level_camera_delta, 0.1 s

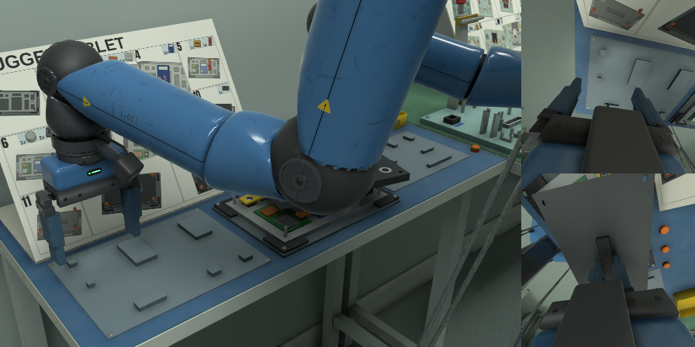R 108 410 858, 1 100 0, -40 0 92, 21. L -214 421 640, 0 100 0, 78 0 63, 94. Base. Camera 487, 0 45 89, 100 0 0

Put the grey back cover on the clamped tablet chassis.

R479500486500475501479 L500499500 B500500500
